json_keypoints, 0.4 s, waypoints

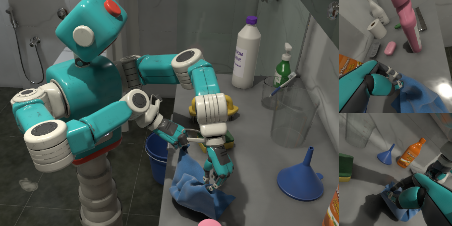R 326 101 109, 3 36 -93, 92 35 17, 0, tips 11 28 80, 11 38 81, 4 30 41, -6 28 37, -14 28 34. L 473 41 125, -18 -26 -95, -98 0 18, 0, tips 8 -26 81, 11 -36 82, 4 -30 42, -6 -28 37, -14 -28 34. Camera 789 -336 654, -62 53 -58, 65 76 1
{"right": {"points": [322.1, 58.1, 220.8, 317.1, 97.3, 107.0, 335.5, 104.4, 110.4], "thumb": [11.2, 27.9, 80.3], "index": [10.7, 37.6, 81.2], "middle": [4.4, 29.9, 41.1], "ring": [-6.2, 28.1, 36.9], "little": [-14.5, 27.6, 33.8]}, "left": {"points": [494.9, 73.0, 238.3, 463.6, 41.2, 126.4, 483.3, 41.2, 122.7], "thumb": [7.7, -26.0, 81.4], "index": [11.1, -35.7, 81.8], "middle": [4.2, -29.5, 41.8], "ring": [-6.2, -28.0, 37.0], "little": [-14.1, -27.8, 33.9]}}

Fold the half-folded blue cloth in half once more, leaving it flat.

{"right": {"points": [320.9, 58.1, 223.7, 315.7, 97.2, 109.9, 334.1, 104.2, 113.2], "thumb": [11.7, 36.7, 76.3], "index": [12.2, 28.7, 77.3], "middle": [4.3, 29.9, 41.0], "ring": [-6.2, 28.2, 36.7], "little": [-14.3, 27.6, 33.9]}, "left": {"points": [495.0, 73.1, 238.3, 463.7, 41.3, 126.4, 483.4, 41.2, 122.8], "thumb": [11.5, -38.9, 76.3], "index": [12.5, -25.6, 77.4], "middle": [4.1, -29.6, 41.8], "ring": [-6.3, -27.6, 37.3], "little": [-13.9, -27.8, 34.0]}}
